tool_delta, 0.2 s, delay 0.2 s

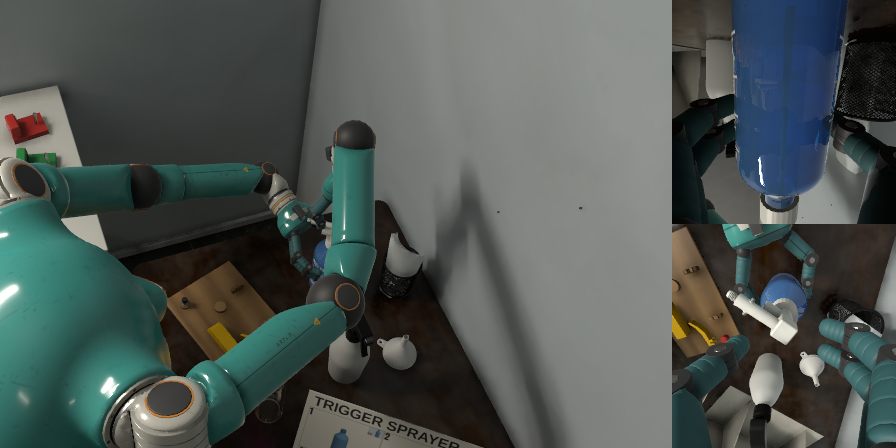R 162 1365 961, 0 100 0, 90 0 44, 57, tips 0 -38 145, 12 37 146, -12 36 146. L 161 1530 962, 64 21 -74, 75 0 66, 66, tips 0 41 145, 12 -42 146, -12 -41 147. Base. Camera 2300, 9 82 57, 99 -11 0

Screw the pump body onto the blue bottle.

R499501500500500402501t500501500i500500500m500501500 L500500500500500500485t500466491i500527495m500529494 B500500500
